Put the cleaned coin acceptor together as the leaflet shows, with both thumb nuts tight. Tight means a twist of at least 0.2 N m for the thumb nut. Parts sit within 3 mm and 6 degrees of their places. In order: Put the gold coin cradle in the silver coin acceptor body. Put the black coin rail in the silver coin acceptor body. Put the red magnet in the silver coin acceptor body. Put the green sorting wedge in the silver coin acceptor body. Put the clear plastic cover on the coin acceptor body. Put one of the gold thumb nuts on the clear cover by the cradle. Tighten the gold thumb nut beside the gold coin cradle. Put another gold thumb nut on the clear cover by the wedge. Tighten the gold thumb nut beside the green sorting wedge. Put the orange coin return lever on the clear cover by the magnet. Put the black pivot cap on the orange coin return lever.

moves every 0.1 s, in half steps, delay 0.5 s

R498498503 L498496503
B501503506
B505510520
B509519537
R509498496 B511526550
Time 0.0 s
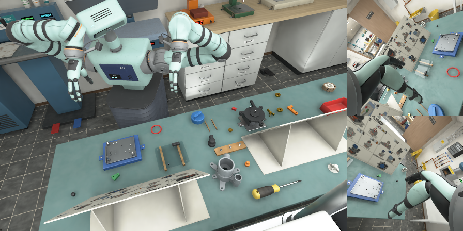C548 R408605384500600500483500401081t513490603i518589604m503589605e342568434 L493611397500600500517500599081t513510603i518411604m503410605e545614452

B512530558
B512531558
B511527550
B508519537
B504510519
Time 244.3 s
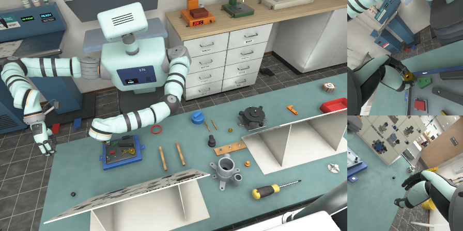C548 R370646350500600500526500403035t512516605i518563605m503563606e316601429 L409669370500600500573500431017t513477604i517446605m504450605e481637394

hold
hold
Lt502488497i500508498m500502499
Lt501496499i500503499m500501499
Lt500501500i500499500m500499500
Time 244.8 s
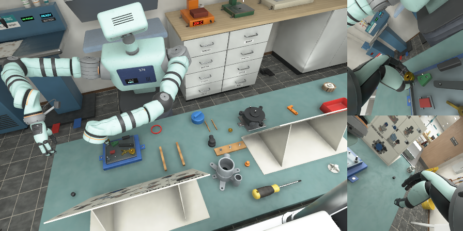C548 R370646350500600500526500403035t512516605i518563605m503563606e316601429 L409669370500600500562500421017t513477604i517446605m504450605e477635395

L502500505t500501500i500499500m500499500
Lt500501500i500498500m500498500
Lt500502500i500498500m500497500
Lt501505500i500494500m500492500
Lt501506500i500494500m500489500
Lt500503500
hold
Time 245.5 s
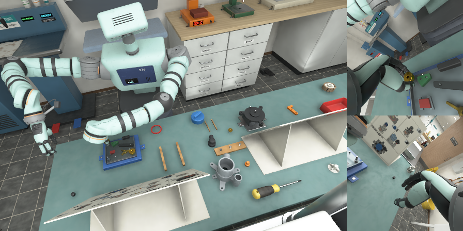C548 R370646350500600500526500403035t512516605i518563605m503563606e316601429 L409669371500600500562500421021t512480604i517444605m503448605e477636395

L503496503500496500500
L503494503500476500500
L505494504500452500500
L505496504500428500500i500499501
L503498503500410500500
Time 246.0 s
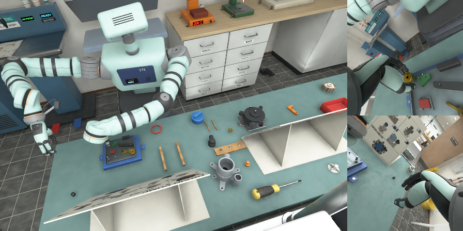C548 R370646350500600500526500403035t512516605i518563605m503563606e316601429 L409669371500600500562500421035t513485604i517438605m503437605e477636395

L502498501499406502500
L500496500499404502500
L499496502499404502500
L501496503499404502500e524472498
L504496501499404502500
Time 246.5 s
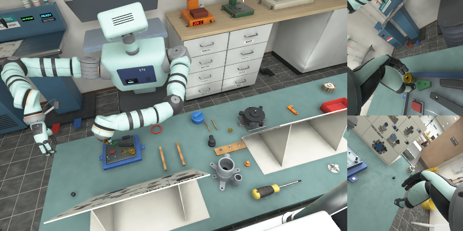C548 R370646350500600500526500403035t512516605i518563605m503563606e316601429 L409669371502600500593498463035t513485604i517437606m503436605e492639393

L504496501499404502500
L502496501499404502500
L502496501500404500500
L502496501500404500500
L502496501500404500500
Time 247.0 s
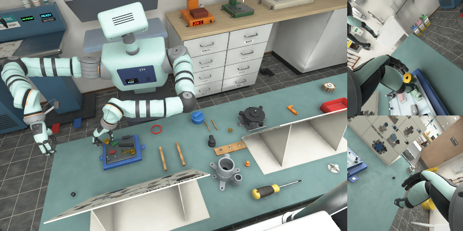C548 R370646350500600500526500403035t512516605i518563605m503563606e316601429 L409669371501600500586499552035t513485604i517437606m503436605e502632392

L503496503501404498500
L503496503499406497500
L503496503499418497500
L503494503501438498500e438482525
L501494503501466498500
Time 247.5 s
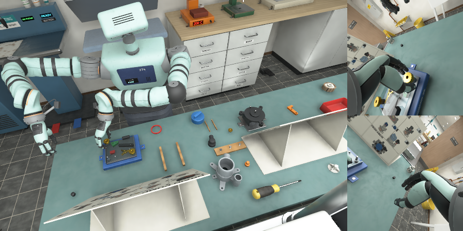C548 R370646350500600500526500403035t512516605i518563605m503563606e316601429 L409669370499600501512499599035t513485604i517437606m503436605e487617393

hold
L502498505
L503496503500500500500t500498501i500504500m500502501
Lt500495501i500506500m500504501
Lt500495500i500507499m500505500
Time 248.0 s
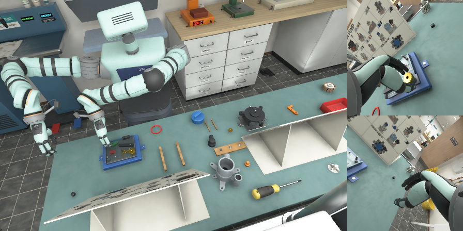C548 R370646350500600500526500403035t512516605i518563605m503563606e316601429 L409668370500600500449500586035t513485604i517437606m503436605e470608399

Lt500494500i500507500m500506500
Lt500494500i500506500m500505500
Lt500497500i500503500m500505500
L501498503500504500500t500500499i500500499m500505500
L501498503500522500500m500505500
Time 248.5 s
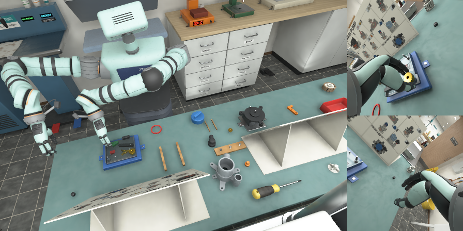C548 R370646350500600500526500403035t512516605i518563605m503563606e316601429 L409668370500600500448500586027t513481605i517442605m503440605e470608400

L501498503500544500500t500497499i500502499m500500499
L501498503499564502500t500490499i500507499m500501499e561546471
L501498503499578502500t501484497i500510498m500503498
L503498503500584500500t501482495i500511497m500506498
L504498501500586500500t500483495
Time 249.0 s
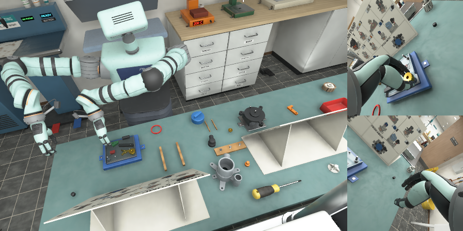C548 R370646350500600500526500403035t512516605i518563605m503563606e316601429 L409668371500600500455500589021t513480605i518444605m503446606e471609399

L502498501500588500500i499511497m501506498
L502498501500586500500
L502498501501586503500
L501498503501586503500
L501500503499586502500
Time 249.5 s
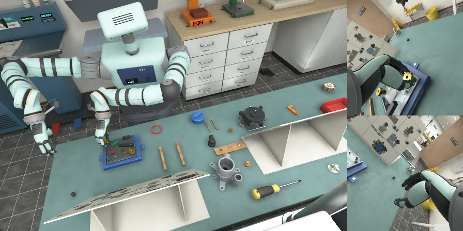C548 R370646350500600500526500403035t512516605i518563605m503563606e316601429 L409668371501600500526499597017t514477605i518446605m503447605e490622392

L499500502500586500500
L499498502502586501500e486536504
L502498501502586501500
L502498501502588501500
L501498503500588500500
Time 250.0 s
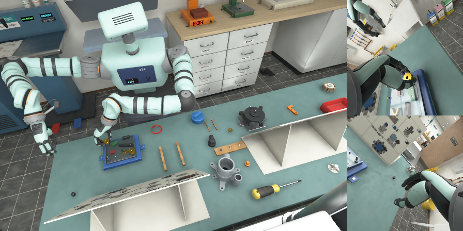C548 R370646350500600500526500403035t512516605i518563605m503563606e316601429 L409669371501600500588500547017t514477605i518447606m504447605e502635392

L501498503500586500500
L501498503502584501500t498483494i499511496
L501498504502572501500
L501498504500554500500
L499498504498532499500
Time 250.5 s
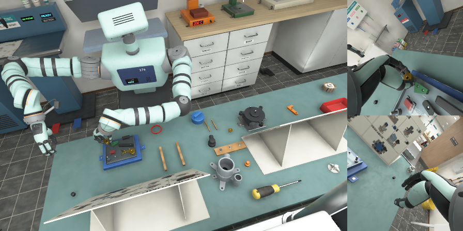C548 R370646350500600500526500403035t512516605i518563605m503563606e316601429 L409668371501600499594499466017t514477605i518447606m504447605e493640393

hold
hold
hold
Lt498487497i499508498m500504499
Lt499495499i500503499m500501499
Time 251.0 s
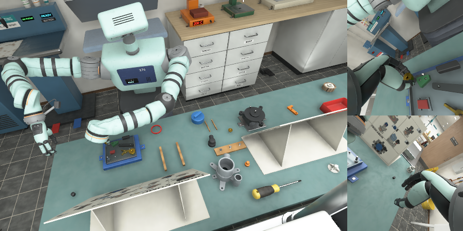C548 R370646350500600500526500403035t512516605i518563605m503563606e316601429 L409669371500600500561500421017t514477604i518448605m504447605e478636395

Lt500501500i500499500m500499500
Lt500501500i500499500m500498500
L501498503t500501500i500498500m500498500
Lt499502500i500498500m500497500
Lt499505500i500493500m500494500
Lt498507499i500491500m500492500
Lt498504500i500494500
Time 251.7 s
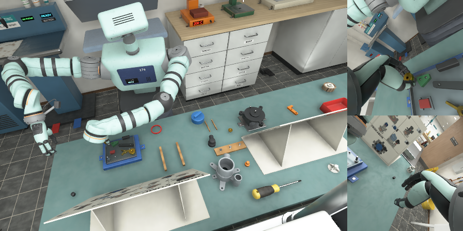C548 R370646350500600500526500403035t512516605i518563605m503563606e316601429 L409669371500600499560500420021t515480605i518446606m504446605e477636395

Lt499501500
L503496503500496500500
L501496503500476500500t500499500
L501496503500450500500
L504496501500426500500
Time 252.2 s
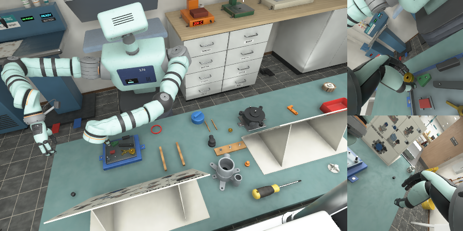C548 R370646350500600500526500403035t512516605i518563605m503563606e316601429 L409669371500600499560500420035t513486604i518438606m504438605e477636395

L504498501500412500500
L502498501499404502500
L501496503499402502500
L501496503501404503500
L501496503501404503500e526474499
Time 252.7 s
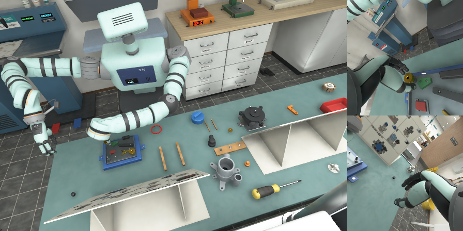C548 R370646350500600500526500403035t512516605i518563605m503563606e316601429 L409669371501600499584499446035t513485605i518437606m504437605e487639393

L501498503499404502500
L501498503499404502500
L502496501500404500500
L502496501500404500500
L504496501498402499500
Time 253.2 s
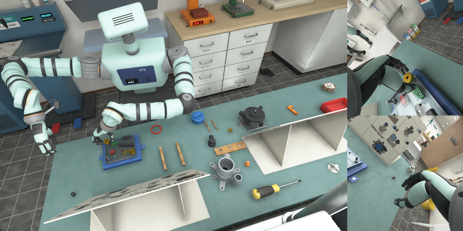C548 R370646350500600500526500403035t512516605i518563605m503563606e316601429 L409669371501600500594499534035t513485605i518437606m504437605e502635392

L504496501498402499500
L504496501501402498500
L503496503501406498500
L501494503499420497500
L501494503499438497500e438482525
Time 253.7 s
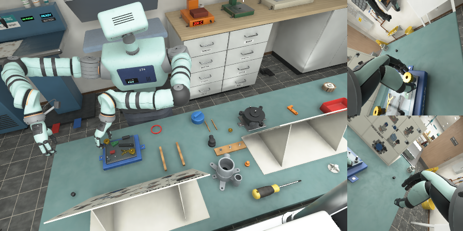C548 R370646350500600500526500403035t512516605i518563605m503563606e316601429 L409669371500600501530499595035t513485605i518437606m504437605e492621392

L503496503500464500500
L503496503500488500500
hold
Lt500497500i500503500m500502500
Lt500494500i500506500m500505500
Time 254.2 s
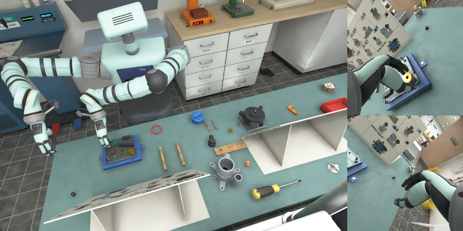C548 R370646350500600500526500403035t512516605i518563605m503563606e316601429 L409669370500600500453500588035t513485605i518437606m504437605e471609399

hold
Lt500495500i500506500m500505500
Lt500498500i500506500m500505500
Lt500501500i500506500m500505500
Li500501499m500505500
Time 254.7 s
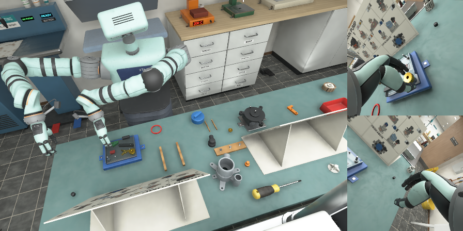C548 R370646350500600500526500403035t512516605i518563605m503563606e316601429 L409669371500600500448500586030t513482605i518440606m504439605e470608399

Lm500505500
L501498503500504500500m500505500
L501498503500522500500t500495499i499503500m500500499
L501498503500544500500t500489498i499506499m500501499
L501498503500564500500t501484496i499510497m500504498
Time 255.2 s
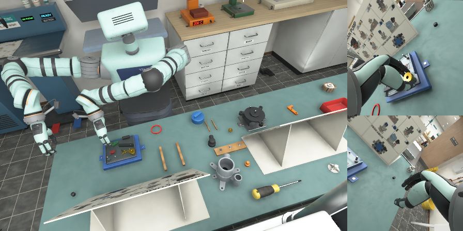C548 R370646350500600500526500403035t512516605i518563605m503563606e316601429 L409669370500600500448500586022t513481605i518446606m504447605e470608399

L501498503500578500500t501484495i500512496m500505498e574560471
L501498503499584502500t501486496i500511496
L501498503501586503500t501485496i500512496
L499498502500586500500
L499496504500586500500
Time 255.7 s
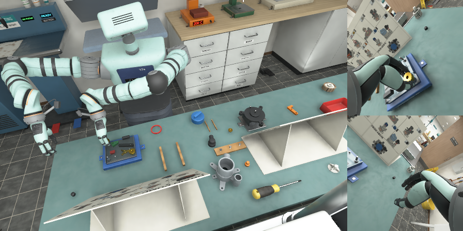C548 R370646350500600500526500403035t512516605i518563605m503563606e316601429 L409669371501600500477500597018t513478604i517446605m503448605e478613396

L501498504500586500500
L501498504500586500500
L501498504502586501500
L501496504501586503500
L501496504499588502500
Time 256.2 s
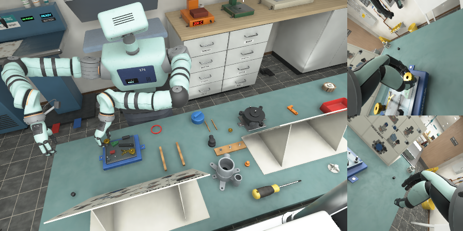C548 R370646350500600500526500403035t512516605i518563605m503563606e316601429 L409669371501600500556499583018t513478604i519447605m503449605e497629392

L502496505498588499500
L502496505500586500500
L501498504500586500500
L502496505498586499500
L502496505498584499500
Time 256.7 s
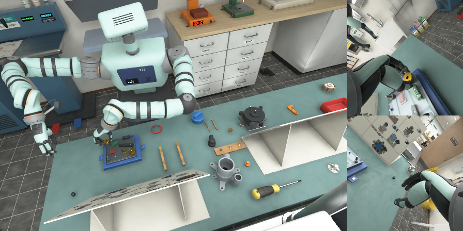C548 R370646350500600500526500403035t512516605i518563605m503563606e316601429 L409669371500600500599500515018t512478604i519448605m503449605e501638393

L501498504500572500500
L502498505500556500500
L502496505498532499500
Lm500502499
hold
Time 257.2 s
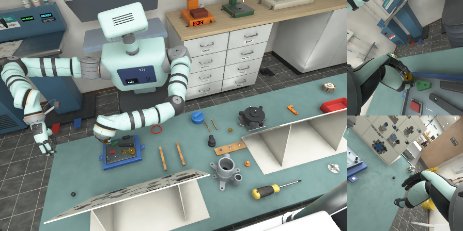C548 R370646350500600500526500403035t512516605i518563605m503563606e316601429 L409669371500600500579500439017t513478604i519448605m503449605e485638394

hold
Lt501492498i499505498m500501500
Lt501500500i500501500m500501500
Lt500501500i500499500m500499500
Lt500501500i500498500m500498500
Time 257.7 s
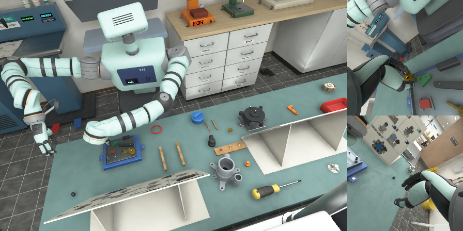C548 R370646350500600500526500403035t512516605i518563605m503563606e316601429 L409669371499600501560501420017t513479605i519448605m503449604e477635395

L503498503t500501500i500497500m500497500
Lt500502500i500497500m500497500
Lt500506499i500492500m500490500
hold
Lt500501500i499494500
hold
L503496503500486500500
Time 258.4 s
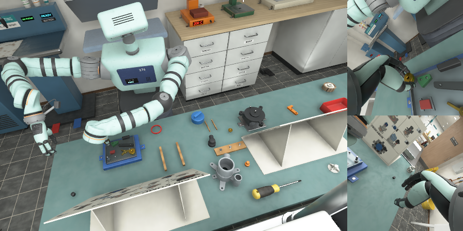C548 R370646350500600500526500403035t512516605i518563605m503563606e316601429 L409669371500600500560500420023t513482605i519445605m503447605e477635395

L502496501500462500500
L502498501500438500500m500499501
L504498501500418500500
L504498501500408500500
L501498503499404502500
